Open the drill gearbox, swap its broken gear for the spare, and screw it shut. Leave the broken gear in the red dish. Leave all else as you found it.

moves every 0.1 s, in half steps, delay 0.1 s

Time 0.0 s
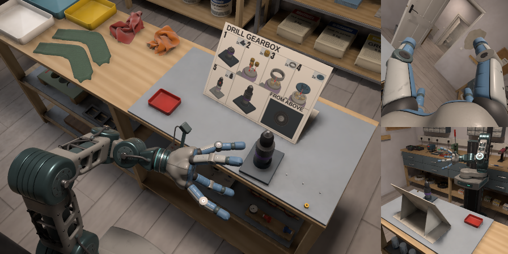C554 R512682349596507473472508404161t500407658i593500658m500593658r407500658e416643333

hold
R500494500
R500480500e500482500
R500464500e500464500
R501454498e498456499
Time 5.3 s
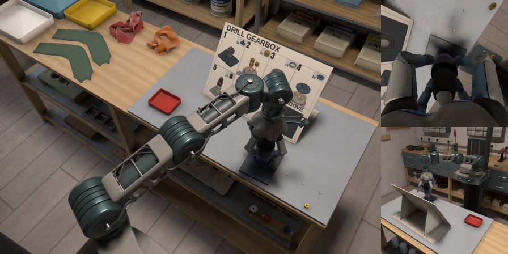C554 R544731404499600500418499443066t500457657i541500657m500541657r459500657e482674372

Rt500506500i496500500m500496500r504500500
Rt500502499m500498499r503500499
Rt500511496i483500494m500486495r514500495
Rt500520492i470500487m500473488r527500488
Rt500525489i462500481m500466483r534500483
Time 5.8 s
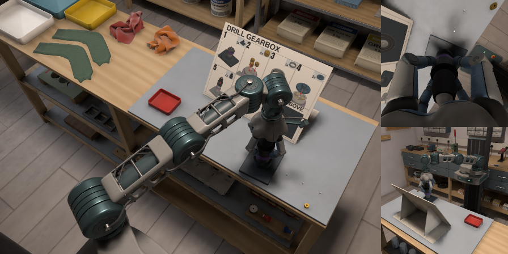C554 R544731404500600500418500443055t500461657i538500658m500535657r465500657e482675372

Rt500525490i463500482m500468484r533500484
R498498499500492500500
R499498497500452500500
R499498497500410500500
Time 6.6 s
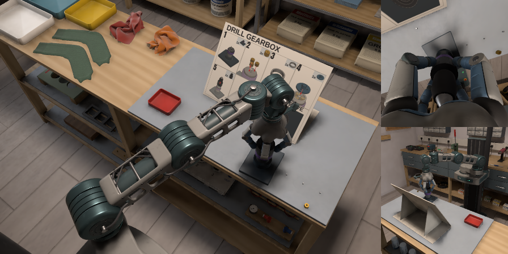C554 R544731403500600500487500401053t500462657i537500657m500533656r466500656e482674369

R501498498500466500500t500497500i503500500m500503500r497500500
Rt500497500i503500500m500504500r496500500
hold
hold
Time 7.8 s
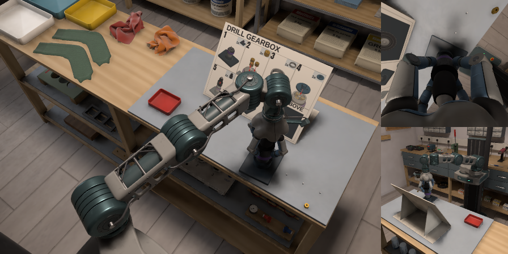C554 R545731404500600501419500441056t500463658i538500658m500538658r462500658e483675375

Rt500509496i486500495m500485495r514500495
Rt500517493i474500489m500473489r526500489
R500500500499492502500t500520492i470500487m500470487r530500487
R500498500500460500500t500520492i470500487m500469486r530500487
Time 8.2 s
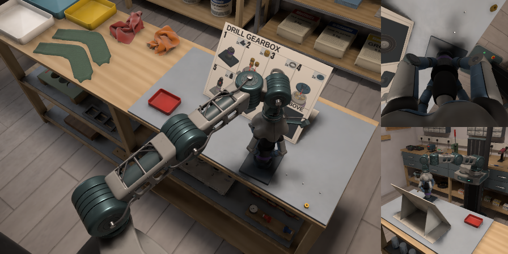C554 R545731404500600500419500442052t500465657i536500657m500536657r465500657e483675375

R500498500500426500500i469500486m500468485r531500486
R500498500500408500500
R500498500500406500500t500520492r530500486
R500498500502406501500
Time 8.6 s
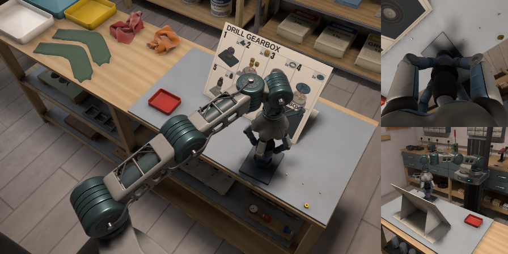C554 R545731404500600499461499408052t500465657i535500657m500536657r465500657e482674373

R500498500502406501500
R500498500500406500500
R500498500500410500500t500515494i476500490m500475489r524500490
R501498498502428501500t500505498i492500497m500491497r508500497
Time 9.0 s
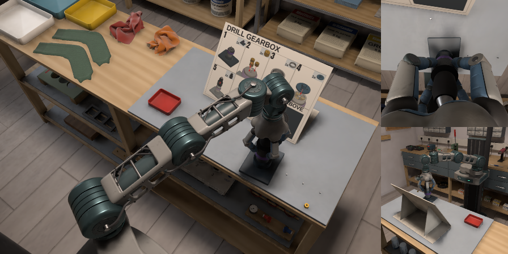C554 R545731404500600499530499405052t500465657i535500657m500536657r465500657e482672370

R501498498502450501500t500499500i501500500m500501500r499500500
R500498500500476500500t500497500i503500500m500503500r497500500
R500500500500494500500t500495500i504500500m500505500r495500500
Rt500494500i506500500m500506500r494500500
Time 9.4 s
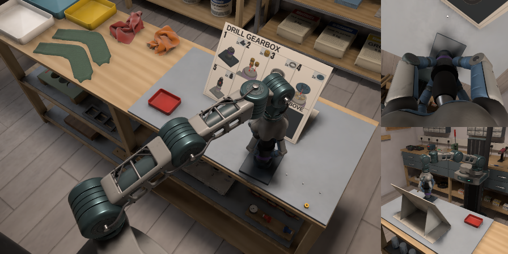C554 R545731404500600500558500418058t500462657i538500657m500538657r462500657e482671369

R501500498i504500500r496500500
R501500498500500500500m500502500
Re502524508
Re500526507
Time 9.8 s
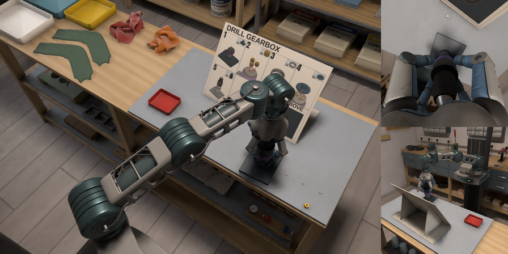C554 R545731404500600500558500419068t500457657i542500657m500543657r457500657e482671369

Re502524508
R500500500500526500500
R500500500500570500500
R500500500500604500500
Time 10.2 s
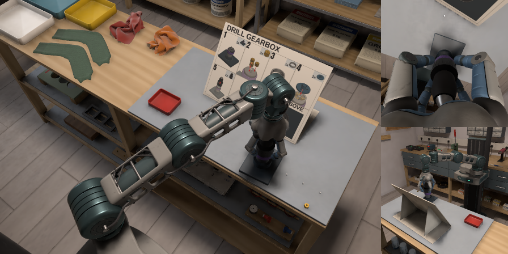C554 R545731404500600500546500411068t500457657i543500657m500543657r457500657e482673369

R499502502500616500500
R499500502500618500500
R500500500498618499500
R500500500497606501500t500509500i490500500m500490500r510500500
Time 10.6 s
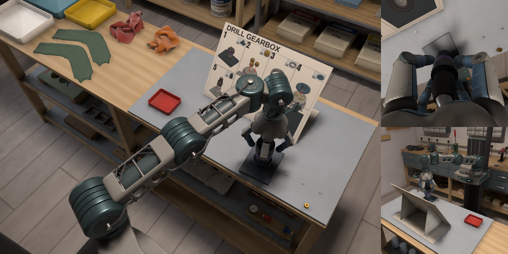C554 R545731404500600501462501408068t500457657i543500657m500543657r457500657e482676373

R500500500497580501500t500504500i493500499m500492499r507500499
R500500500498550499500i498500500m500497500r502500500
R500500500500522500500t500504500
R500500500t500504500
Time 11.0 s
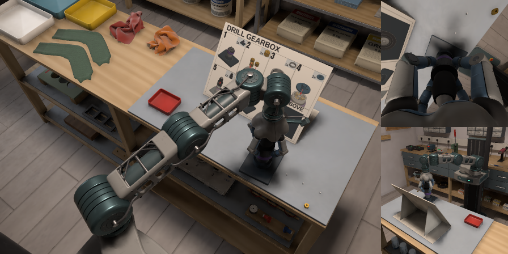C554 R545731404500600500420500440058t500461657i538500657m500538657r462500657e484675376

Rt500500501
Rt500507497i486500496m500485495r514500496
R498500499498478499500t500516494i473500490m500472489r527500490
R500500500500436500500t500523490i465500484m500464483r535500484
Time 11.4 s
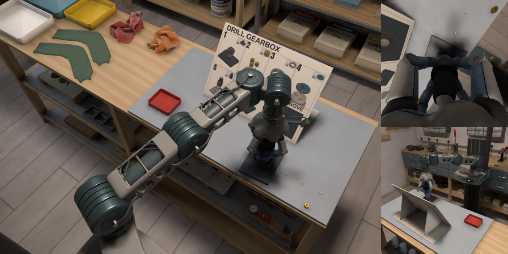C554 R545731404500600500421500439054t500464657i536500657m500536657r464500657e484675376

R500500500500402500500i467500484
R500500500500390500500e489500475
R500498500500390500500t500521491
R500498500502392501500
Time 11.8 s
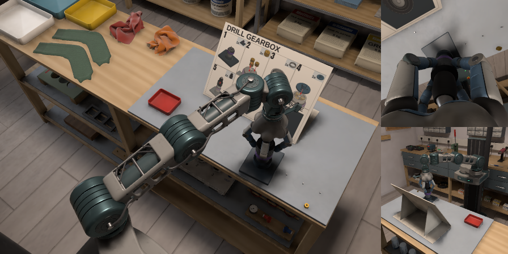C554 R545731404500600499480499402052t500465656i535500657m500535657r465500657e482674373

R500498500502390501500
R500498500502390501500e500508488
R501498498502402501500t500512496i481500493m500480493r519500493
R500498500502426501500t500501500i498500500m500498500r502500500e503516502
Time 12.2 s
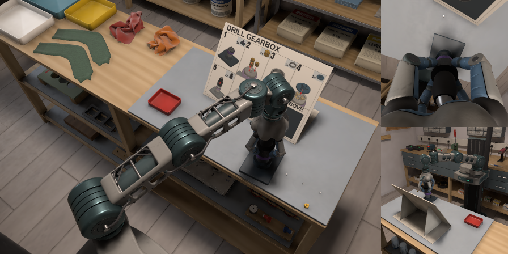C554 R545731404500600500558500418052t500465656i535500656m500535657r465500657e482672370

R500500500500454500500t500498500i502500500m500502500r498500500
R500500500500480500500t500496500i504500500m500504500r496500500
Rr496500500
Rm500502500r497500500
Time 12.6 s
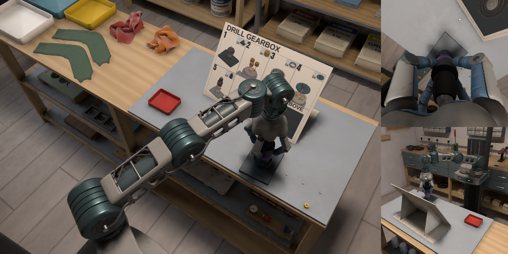C554 R545731404500600500579500439059t500461657i539500657m500539657r461500657e482673370

Rt500498500i502500500m500503500r498500500
R501500498500522500500t500498500i503500500r498500500
R501500498500564500500t500498500
R500500500500598500500t500498501m500502500r498500500
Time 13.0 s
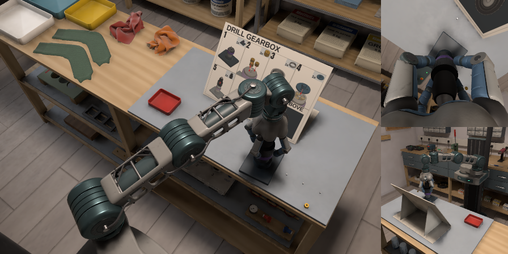C554 R545731404500600500571500429064t500459657i541500657m500542657r458500657e482674370

R500500500500610500500
R500500500500600500500t500509500i491500500m500495500r505500500
R500500500498576499500t500510500m500493500r510500500
R500500500498548499500t500505500i496500500m500495500r504500500
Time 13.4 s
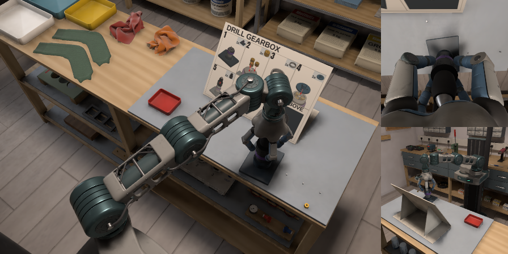C554 R545731404500600501503501400060t500462657i538500657m500540657r460500657e483675373

Rt500499500i501500500m500495500r504500500
R501502498499504502500t500505498i493500498m500494498r506500498
Rt500515495i479500493m500482494r519500494
Rt500523491i467500486m500470487r531500487
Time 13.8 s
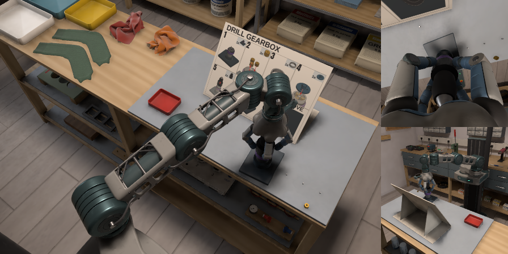C554 R545731404500600500488500401054t500463657i537500657m500536657r463500657e483675375

R500500500500482500500t500525489i465500483m500466484r535500483
R500500500500446500500t500524490i466500484m500468485r533500484
R501500498500416500500t500522491i467500484m500469485r532500485
R501498498500406500500i468500485
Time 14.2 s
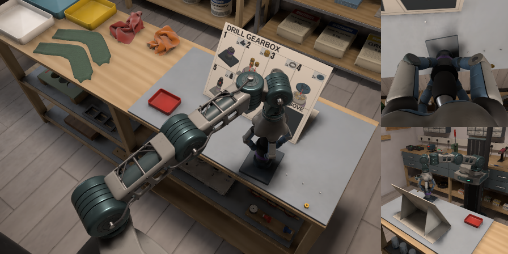C554 R545731404500600499515499401052t500465657i535500657m500536657r465500657e483674374

R501498498502406501500
R501500498502406501500m500470486r531499485
R500500500502406501500
R500500500502406501500i468499485
